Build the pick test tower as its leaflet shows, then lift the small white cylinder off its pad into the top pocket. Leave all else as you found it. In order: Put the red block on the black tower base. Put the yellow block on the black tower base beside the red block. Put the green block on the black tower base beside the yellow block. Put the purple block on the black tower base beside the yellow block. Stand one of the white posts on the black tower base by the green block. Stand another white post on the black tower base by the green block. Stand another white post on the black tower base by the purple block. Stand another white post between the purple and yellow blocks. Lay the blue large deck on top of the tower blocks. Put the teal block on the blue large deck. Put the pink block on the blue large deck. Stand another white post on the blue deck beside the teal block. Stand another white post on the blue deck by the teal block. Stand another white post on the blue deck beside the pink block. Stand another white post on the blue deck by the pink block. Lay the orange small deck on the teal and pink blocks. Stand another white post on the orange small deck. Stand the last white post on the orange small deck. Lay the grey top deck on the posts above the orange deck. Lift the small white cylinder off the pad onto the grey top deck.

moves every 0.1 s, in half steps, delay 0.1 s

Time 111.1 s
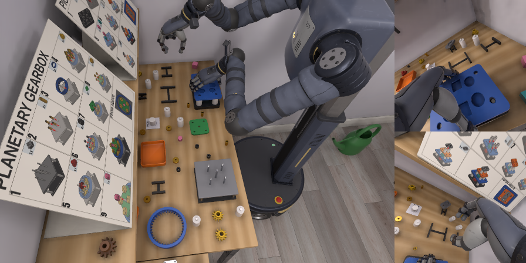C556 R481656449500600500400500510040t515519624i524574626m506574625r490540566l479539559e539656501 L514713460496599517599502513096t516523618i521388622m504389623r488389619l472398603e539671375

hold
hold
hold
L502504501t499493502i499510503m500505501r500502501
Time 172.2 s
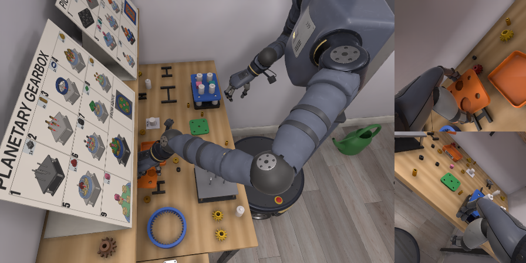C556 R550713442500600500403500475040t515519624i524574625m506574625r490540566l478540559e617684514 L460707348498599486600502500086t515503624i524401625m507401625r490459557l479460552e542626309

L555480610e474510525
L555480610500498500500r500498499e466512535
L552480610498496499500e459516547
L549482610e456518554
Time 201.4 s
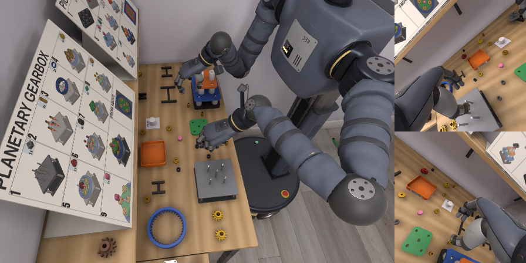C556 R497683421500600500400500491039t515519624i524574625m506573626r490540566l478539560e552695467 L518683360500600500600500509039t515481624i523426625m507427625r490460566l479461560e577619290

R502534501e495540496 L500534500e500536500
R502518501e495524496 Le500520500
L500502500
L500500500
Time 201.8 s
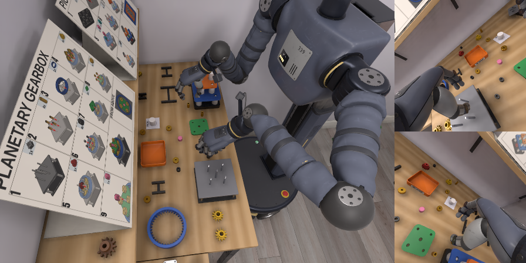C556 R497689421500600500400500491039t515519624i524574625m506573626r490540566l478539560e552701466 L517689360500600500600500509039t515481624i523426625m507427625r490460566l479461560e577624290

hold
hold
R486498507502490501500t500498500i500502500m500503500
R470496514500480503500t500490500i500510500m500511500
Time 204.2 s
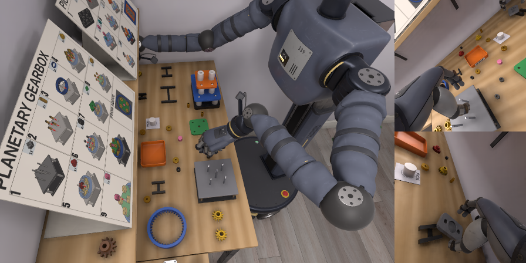C556 R425720454489599493452488413064t515507624i524586625m506586626r490540566l478539560e516676492 L518689360500600500600500509039t515481624i523426625m507427625r490460566l479461560e577624290

hold
hold
R498510496507500498500
R496520492514500493500
R496520492516500493500
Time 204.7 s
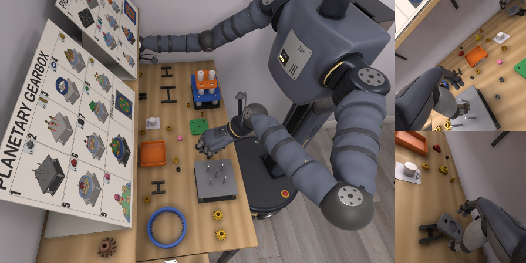C556 R425721453490599495452490413064t515507624i524586625m506586626r490540566l478539560e516676491 L518689360500600500600500509039t515481624i523426625m507427625r490460566l479461560e577624290

R498518496516500493500
R501516498514500493500
R501510498507500495500
R500506500
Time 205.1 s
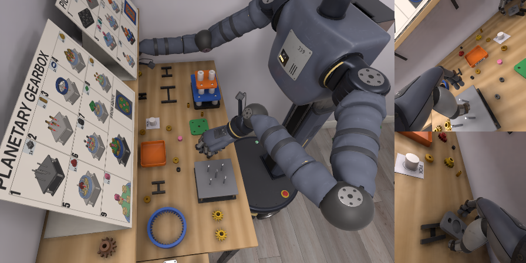C556 R425726452496600507452504412064t515507624i524586625m506586626r490540566l478539560e512673487 L517689360500600500600500509039t515481624i523426625m507427625r490460566l479461560e577624290

hold
hold
hold
Rt500505500i500495500m500495500
hold
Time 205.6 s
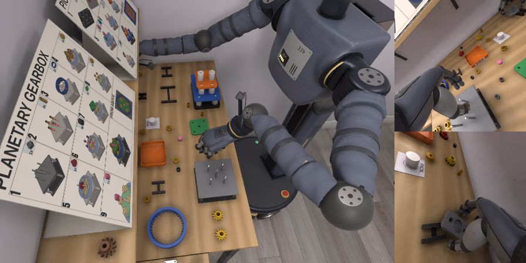C556 R424726452496600507452504412064t515507624i524586625m506586626r490540566l478539560e512673487 L517689360500600500600500509039t515481624i523426625m507427625r490460566l479461560e577624290

Rt500505500i500495500m500495500
Rt500504500i500495500m500495500
Rt500504500i500495500m500495500
Rt500504500i500495500m500495500
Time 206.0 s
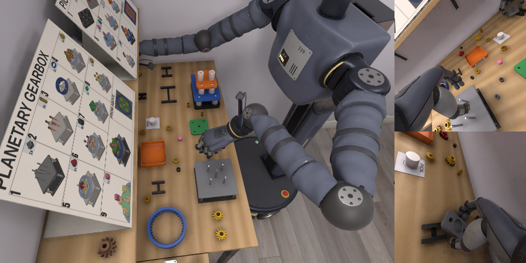C556 R424726452496600507452504412051t515513624i524579625m506579626r490540566l478539560e512673487 L517689360500600500600500509039t515481624i523426625m507427625r490460566l479461560e577624290

Rt500504500i500495500m500494500
Rt500504500i500495500m500495500
Rt500499500i500495500m500498500
Rt500504500i499498500m500498499
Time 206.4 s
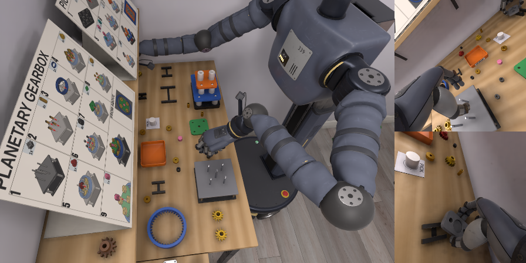C556 R424726452496600507452504412044t515515625i524574626m506574626r490540566l478539560e512673487 L517689360500600500600500509039t515481624i523426625m507427625r490460566l479461560e577624290

Rt501514498i499495499m500494498r500500498l500500498
Rt502523496i499492498m500490497r500500497l501500497
Rt502524495i499490498m500489497
Rt501524494i499488497m500487496r500500497l501501497
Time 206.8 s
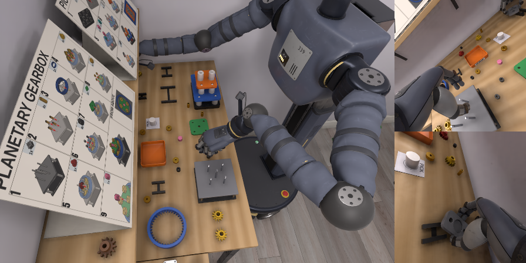C556 R424726452496600507452504412041t515517624i524573625m507573625r490540563l479539557e512673487 L517689360500600500600500509039t515481624i523426625m507427625r490460566l479461560e577624290

Rr500500497
Rl500500498
Rt502524495r500500497l500500498
hold
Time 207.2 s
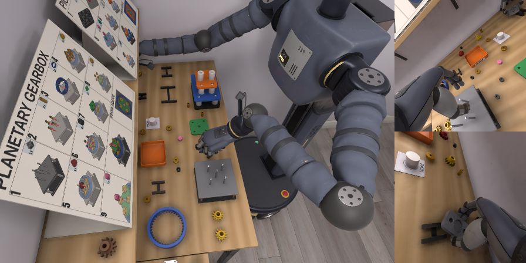C556 R424726452496600507452504412040t515517624i524573625m507573625r490540561l479540555e512673487 L517689360500600500600500509039t515481624i523426625m507427625r490460566l479461560e577624290

Rr500501497l500501498
hold
R500496500l500501498
R502490501r499501499
R502484501495500503500
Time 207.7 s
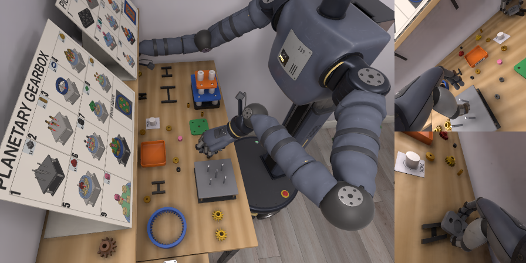C556 R424726452496600507452504412040t515517624i524572625m507573625r490541557l478541552e512673487 L517689360500600500600500509039t515481624i523426625m507427625r490460566l479461560e577624290

R503480503488500508500
R503478503484500510500m499488497r500501499
R503480503481500510500
R511482499484500507500
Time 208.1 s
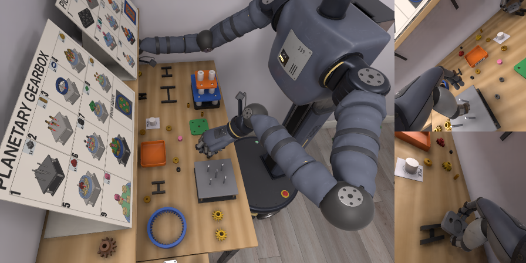C556 R425721452491600498452493412040t515517624i524572625m507573625r490542556l478541552e516676491 L517689360500600500600500509039t515481624i523426625m507427625r490460566l479461560e577624290

R526482490492500504500
R551480479e541534516
R581474468
R601464461
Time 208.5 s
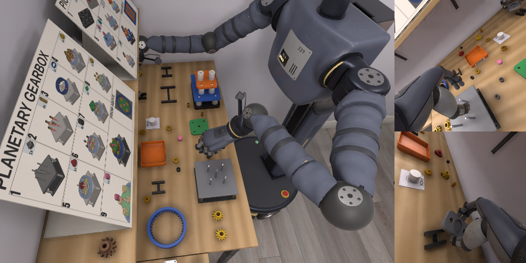C556 R433717449488599492452487413040t515517624i524572625m506573626r490542556l478541551e525683495 L517689360500600500600500509039t515481624i523426625m507427625r490460566l479461560e577624290

R607450461
R609450458
R615462452
R617476449e561530504
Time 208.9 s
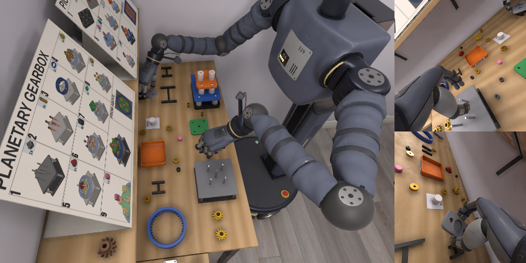C556 R456707440487599492452487413040t515517624i524572625m506573626r490542556l478541551e538690501 L517689360500600500600500509039t515481624i523426625m507427625r490460566l479461560e577624290

R616482450e559530497
R598492459
R567506472
R537512484
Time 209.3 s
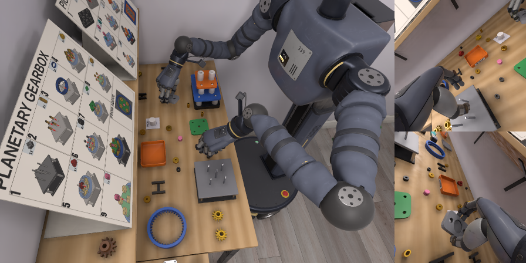C556 R478704431487599492452487413040t515517624i524572625m506573626r490542556l478541551e550695501 L518689360500600500600500509039t515481624i523426625m507427625r490460566l479461560e577624290

hold
R503502500498500499500t503525494i499489498m499488496
hold
hold
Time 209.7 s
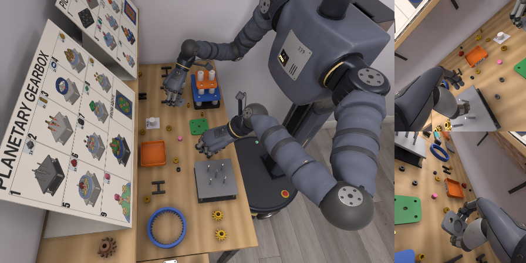C556 R481706429488599492452487413040t515517624i524572625m506573626r490542556l478541551e551696500 L517689360500600500600500509039t515481624i523426625m507427625r490460566l479461560e577624290

R500496500 L500496500
R498484499e500484497 L500484500e500484500
R500468500e501468498 L500468500e500468500
R500456500e498458499 L500456500e500456500
